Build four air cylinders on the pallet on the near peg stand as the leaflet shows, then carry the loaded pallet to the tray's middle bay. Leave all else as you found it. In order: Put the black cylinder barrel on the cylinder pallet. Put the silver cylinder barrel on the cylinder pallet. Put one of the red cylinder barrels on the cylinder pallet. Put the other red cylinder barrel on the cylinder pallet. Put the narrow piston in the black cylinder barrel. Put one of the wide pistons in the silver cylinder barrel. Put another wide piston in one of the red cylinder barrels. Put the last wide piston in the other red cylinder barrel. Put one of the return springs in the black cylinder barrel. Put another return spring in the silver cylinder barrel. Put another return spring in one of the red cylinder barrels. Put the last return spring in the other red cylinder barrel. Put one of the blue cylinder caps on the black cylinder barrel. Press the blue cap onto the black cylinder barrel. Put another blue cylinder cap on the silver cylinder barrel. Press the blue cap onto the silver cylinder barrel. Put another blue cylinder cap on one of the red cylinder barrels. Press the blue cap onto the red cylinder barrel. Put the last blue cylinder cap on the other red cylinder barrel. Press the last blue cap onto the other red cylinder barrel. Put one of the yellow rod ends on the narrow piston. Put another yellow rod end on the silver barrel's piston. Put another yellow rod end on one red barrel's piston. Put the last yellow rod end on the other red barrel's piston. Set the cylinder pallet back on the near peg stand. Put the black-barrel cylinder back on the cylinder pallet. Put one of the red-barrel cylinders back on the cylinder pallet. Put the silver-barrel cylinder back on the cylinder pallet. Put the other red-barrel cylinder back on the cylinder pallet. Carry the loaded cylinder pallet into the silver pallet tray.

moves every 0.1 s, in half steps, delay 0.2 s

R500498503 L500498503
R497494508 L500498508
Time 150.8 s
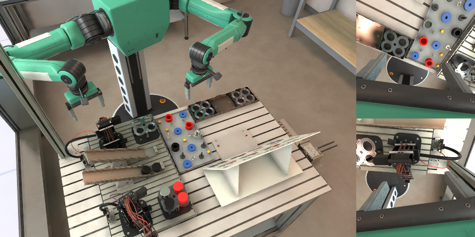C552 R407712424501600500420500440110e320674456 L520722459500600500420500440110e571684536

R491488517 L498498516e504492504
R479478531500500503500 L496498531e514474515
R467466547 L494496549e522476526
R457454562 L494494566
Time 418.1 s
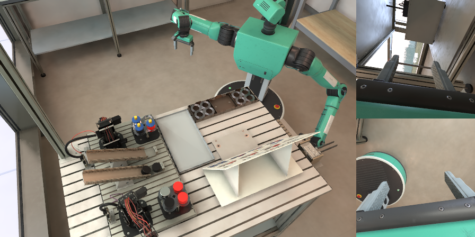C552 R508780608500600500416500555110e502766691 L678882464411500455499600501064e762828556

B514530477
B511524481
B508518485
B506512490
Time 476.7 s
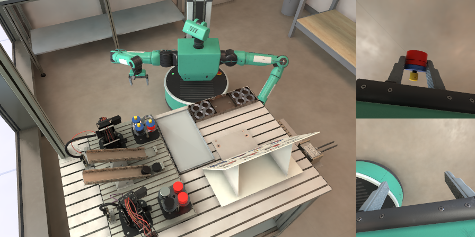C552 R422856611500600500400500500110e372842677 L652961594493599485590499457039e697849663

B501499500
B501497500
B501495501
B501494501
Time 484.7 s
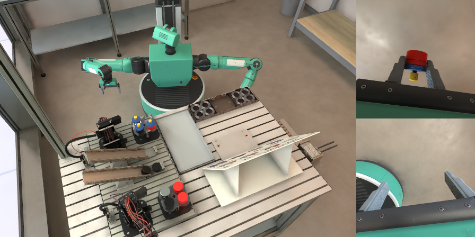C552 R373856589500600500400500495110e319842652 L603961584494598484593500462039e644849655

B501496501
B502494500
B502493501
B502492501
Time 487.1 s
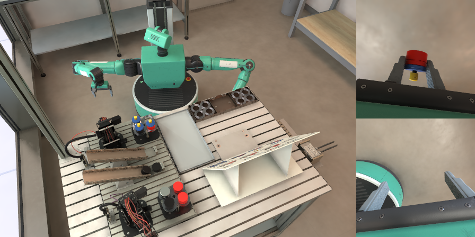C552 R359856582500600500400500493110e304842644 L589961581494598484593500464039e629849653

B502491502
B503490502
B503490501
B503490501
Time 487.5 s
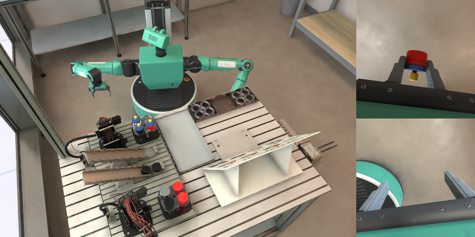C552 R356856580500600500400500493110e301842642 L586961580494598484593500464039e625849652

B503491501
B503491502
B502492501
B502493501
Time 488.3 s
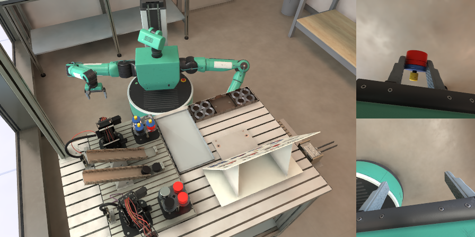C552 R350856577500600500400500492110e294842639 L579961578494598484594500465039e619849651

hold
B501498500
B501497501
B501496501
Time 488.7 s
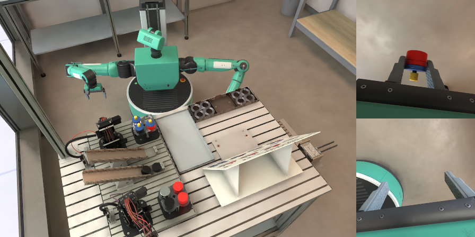C552 R349856577500600500400500492110e294842639 L579961578494598484594500465039e618849651

B502494501
B502493501
B502492501
B502491501
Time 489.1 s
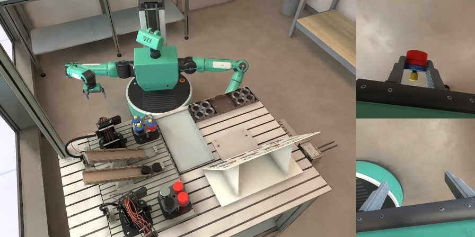C552 R347856576500600500400500492110e291842637 L577961578494598484594500465039e616849650

B503490501
B503490502
B503490502
B503490501
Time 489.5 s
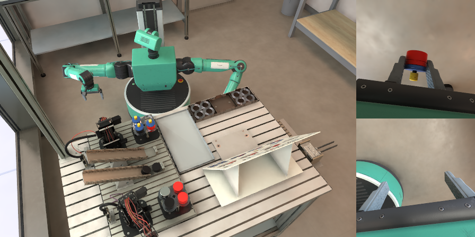C552 R343856574500600500400500492110e287842635 L573961577494598484594500465039e612849649

B503491501
B502492501
B502492501
B502493501
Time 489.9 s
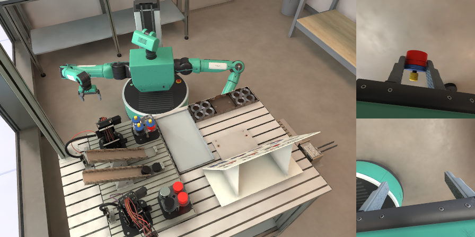C552 R340856572500600500400500491110e284842633 L570961576494599484594500466039e608849648

B501495501
B501496501
hold
hold
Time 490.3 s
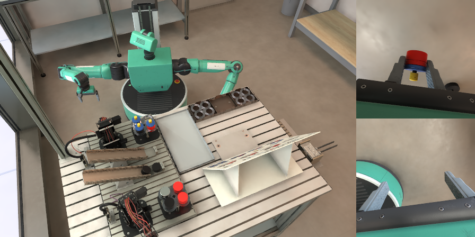C552 R338856571500600500400500491110e281842632 L567961575494598484594500466039e606849648

B500499500
B500498500
B501497500
B501496500
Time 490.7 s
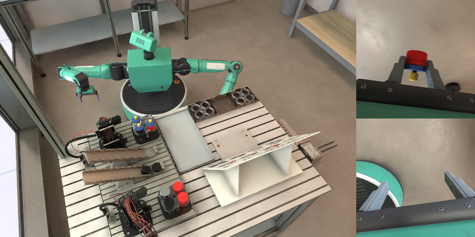C552 R337856570500600500400500491110e281842632 L567961575494598484594500466039e605849648

B502494501
B502493501
B502492501
B502491501
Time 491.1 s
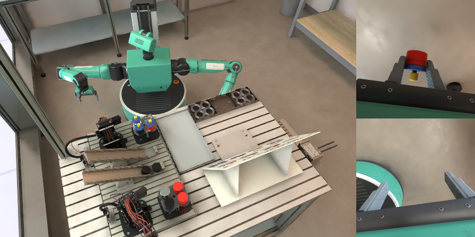C552 R335856569500600500400500491110e278842630 L565961575494598484594500466039e603849647

B503490502
B503489502
B503488502
B504487502
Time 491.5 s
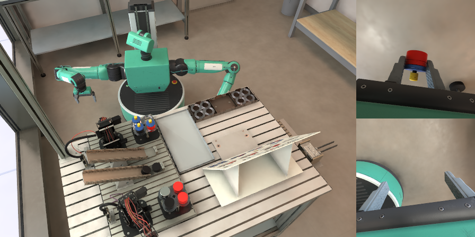C552 R332856567500600500400500490110e274842628 L561961574495598484594500467039e599849647

B504486502
B504486502
B504485502
B504484502
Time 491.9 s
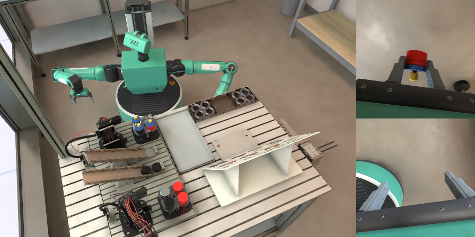C552 R327856565500600500401500490110e269842625 L556961572495598484594500467039e593849645

B504484502
B505484502
B505484502
B505483503
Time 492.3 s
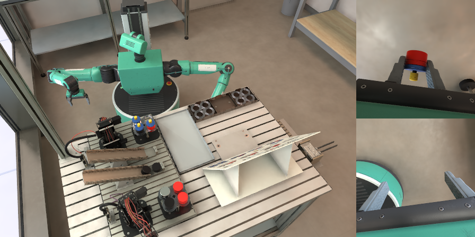C552 R321856562500600500401500489110e263842621 L550961571495598483595500468039e586849644

B504483503
B504483502
B505483502
B505483503
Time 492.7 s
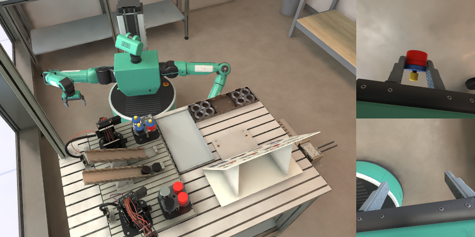C552 R314856558500600500401500488110e256842617 L544961569495598483595500469039e579849642

B505483503
B504484502
B504485502
B504485502
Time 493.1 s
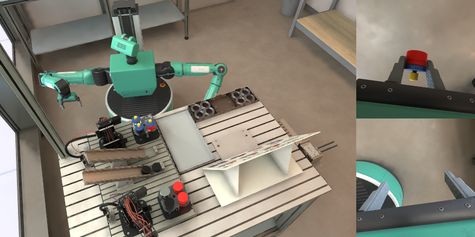C552 R308856554500600500401500488110e249842613 L537961567495598483595500469039e573849641

B504485502
B504486502
B504487502
B504488502
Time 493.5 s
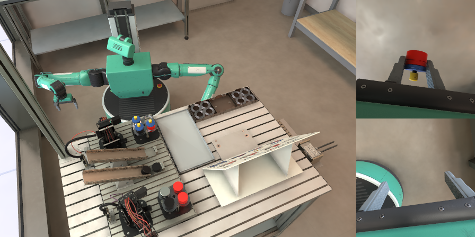C552 R302856551500600500401500487110e243842610 L532961565495598483595500470039e566849639

B503489502
B502490501
B502491501
B503492501
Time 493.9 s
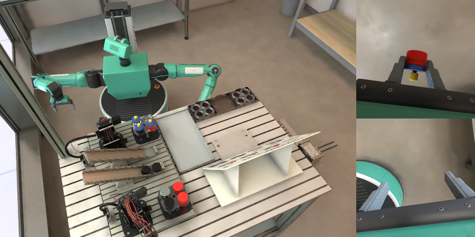C552 R298856548500600500401500486110e239842607 L527961564495598483596500470039e562849638

B502493501
B502494501
B501495501
B501496501
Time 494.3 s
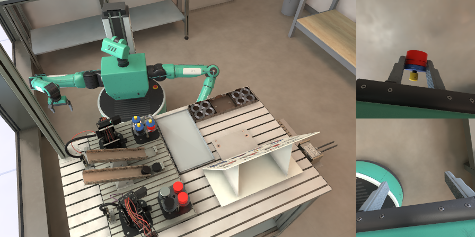C552 R295856547500600500401500486110e236842605 L524961563495599483596500471039e559849637

hold
hold
hold
hold
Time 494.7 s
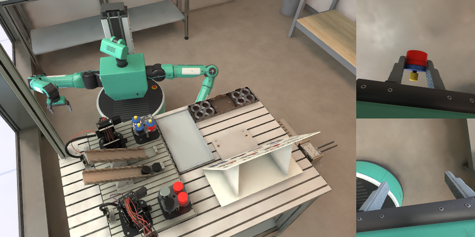C552 R294856546500600500401500486110e235842604 L523961562495598483596500471039e558849637

R500494500 L500494500
R500488500e500488500 L500486500e500488500
R499480501e500480503 L500480500e500480500
R500474503e500472503 L500474500e500476500
R501470501e500468500 L500470500e500472500
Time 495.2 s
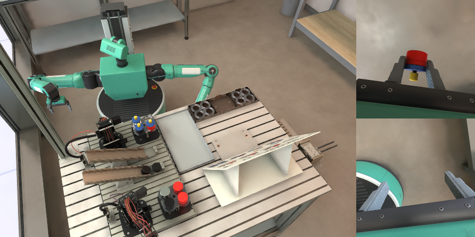C552 R294854546500600500401500486110e235840604 L523959562495598483596500471039e558846637

R500462500e500462500 L500462500e500462500
R499456501e500456500 L500454500e500456500
R499452501e500456497 L499450501e500454500
R501446501e500454494 L500446503e500450503
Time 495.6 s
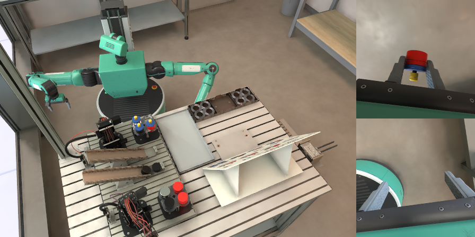C552 R294847546500600500401500486110e235832604 L523952562495598483596500471039e558838637

R500448500e500454497 L500448500e501452501
R499454501e500454500 L500454500e500456500
R500458503e500458500 L499458499e500460500
R501458501e500458500 L500458500e500460500
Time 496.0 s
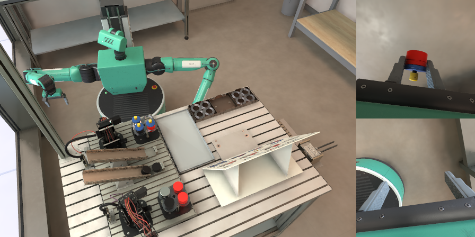C552 R294836546500600500401500486110e235822604 L523941562495598483596500471039e558828637

R500458500e500458500 L500458500e500460500
R499456501e500458500 L500456500e500458500
R500458503e500460500 L500458500e500460500
R500462503e500462500 L500460500e500462500
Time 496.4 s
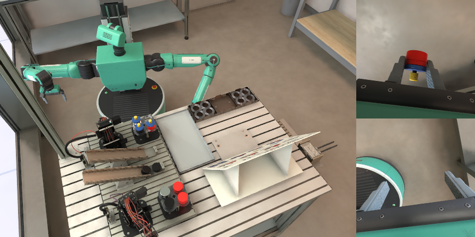C552 R294827546500600500401500486110e235813604 L523932562495598483596500471039e558819637

R500462500e500462500 L500462503e500462500
R500460500e500462500 L499460501e500462500
R500460500e501462499 L500458500e500462500
R499460501e500462500 L500460500e500462500
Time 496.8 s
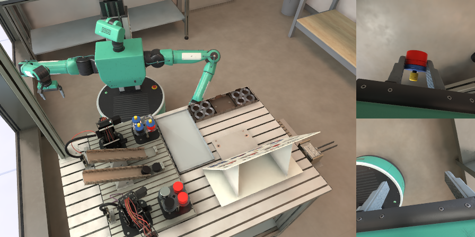C552 R294819546500600500401500486110e235805604 L523923562495598483596500471039e558811637

R500460503e500460500 L500460500e500460500
R500456503e500456500 L500456500e500458500
R500456500e500456500 L500456500e500458500
R500454500e500456500 L500454500e500456500
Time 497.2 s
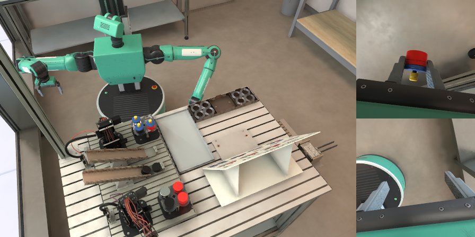C552 R294810546500600500401500486110e235796604 L523915562495598483596500471039e558802637

R499456501e500458500 L500454500e500456500
R500458503e500460500 L500458503e500458500
R500460503e500462500 L499460501e500460500
R501456501e500458497 L500456500e500458500
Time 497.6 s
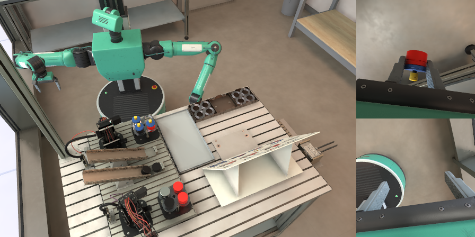C552 R294801546500600500401500486110e235787604 L523905562495598483596500471039e558793637

R500456500e500458500 L500456500e500458500
R499456501e500456500 L501456501e500458500
R499458501e500460500 L500458500e500460500
R500462503e500462500 L499460501e500462500
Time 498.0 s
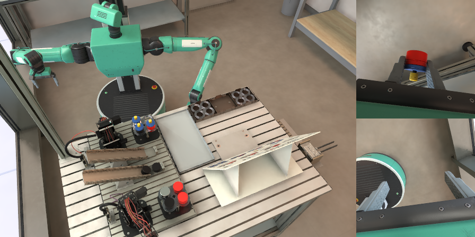C552 R294792546500600500401500486110e235778604 L523896562495598483596500471039e558783637

R501464501e500464497 L499462501e500464500
R499464501e501464499 L501462501e500464500
R499464501e500464500 L500462500e500466500
R499464501e500466500 L500464500e500466500
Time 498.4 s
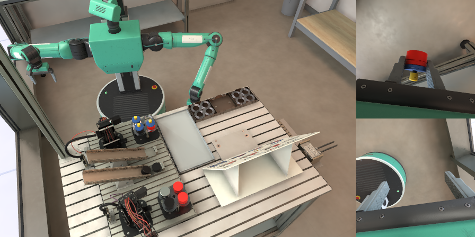C552 R294784546500600500401500486110e235770604 L523888562495598483596500471039e558775637

R501462501e500464497 L499462501e500466500
R501466501e500466497 L500466500e500468500
R500468503e500468500 L501468501e500468500
R499464501e500466500 L500464500e500466500
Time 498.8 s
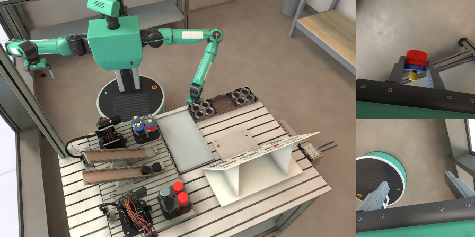C552 R294776546500600500401500486110e235762604 L523880562495598483596500471039e558768637

R499464501e500466500 L499464501e500466500
R499464501e500466497 L499464501e500466500
R500466503e500468500 L500466500e500468500
R501468501e500468497 L500466500e500468500
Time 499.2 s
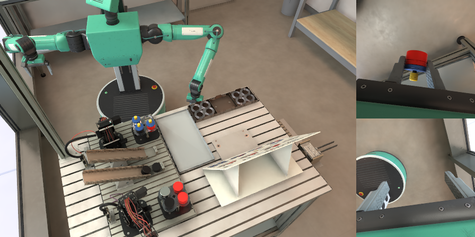C552 R294770546500600500401500486110e235757604 L523874562495598483596500471039e558763637

R500466500e500466497 L501466501e500466500
R499464501e500466500 L501464501e499464501
R500468503e500466503 L499466501e499468499
R500474503e500468503 L499472501e500472497
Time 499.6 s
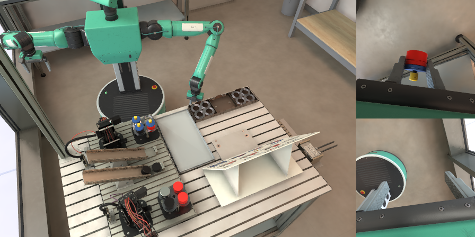C552 R294761546500600500401500486110e235748604 L523866562495598483596500471039e558753637

R500480503e500476503 L500480500e500480497
R499486501e500486500 L500486500
hold
hold
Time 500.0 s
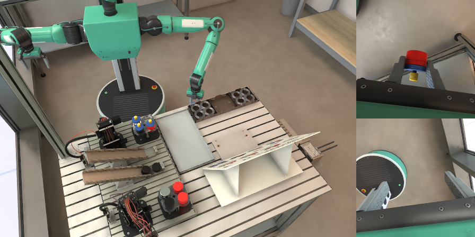C552 R294757546500600500401500486110e235743605 L523861562495598483596500471039e558749637

hold
hold
L492496497
L479492489497500500500
L461484479496500501500
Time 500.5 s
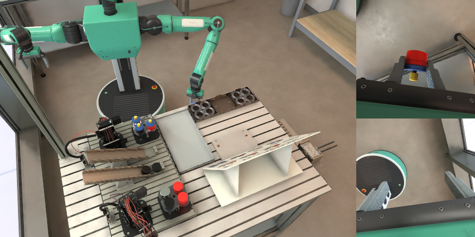C552 R294756546500600500401500486110e235742604 L523861562495598483596500471039e558749637

L444474470496500501500
L429460463494500503500
L423446457491500503500
L426434457490500504500
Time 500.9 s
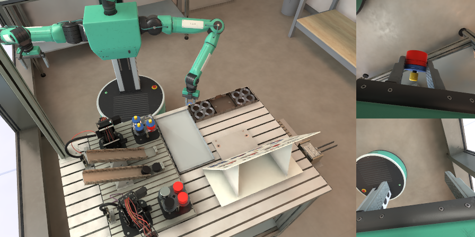C552 R294756546500600500401500486110e235742604 L512855555494598480596500471039e558754634

L430428458490500504500
L435422460489500502500
L439418459487500504500
L443414460489500505500
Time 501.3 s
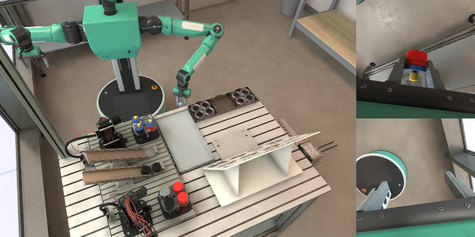C552 R294756546500600500401500486110e235742604 L496840546492596472596499471039e557760630

L446412460490500504500
L450410459489500502500
L453410459487500504500
L455408458487500504500
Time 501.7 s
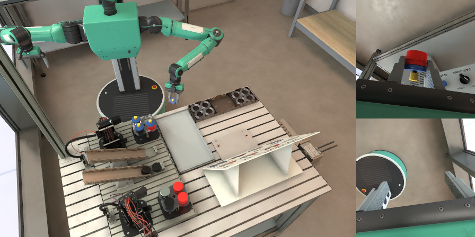C552 R294756546500600500401500486110e235742604 L485821537490593465596499471039e556765622

L457408458489500505500
L460408455489500505500
L463406455487500504500
L465406454489500502500
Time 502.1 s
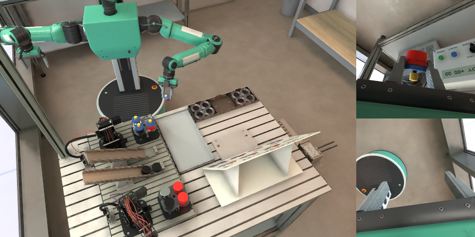C552 R294756546500600500401500486110e235742604 L476802527487589457596500471039e553770610

L466406452487500504500
L467408451487500504500
L470408448487500504500
L472408444487500504500
